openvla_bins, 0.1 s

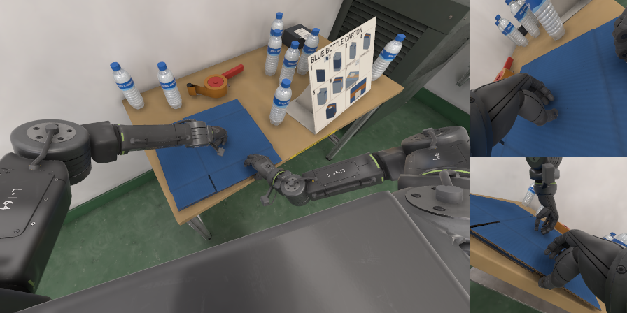R 52 48 675, -36 22 91, -42 -91 5, 41, tips 3 7 104, 18 60 105, 3 60 105, -10 61 102, -23 63 92. L -57 -43 730, 0 50 87, -47 76 -44, 16, tips 11 -25 103, 18 -54 104, 3 -55 104, -10 -59 102, -23 -60 92. Base. Head -17 60. Camera 633, 0 -50 -86

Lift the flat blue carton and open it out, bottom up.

128 126 127 128 128 128 88 129 130 127 128 128 128 128 128 128 128 128 128 128 128 128 128 128 128 128 128 128 58 128 129 128 128 128 128 128 128 128 128 128 128 128 128 128 128 128 128 128 128
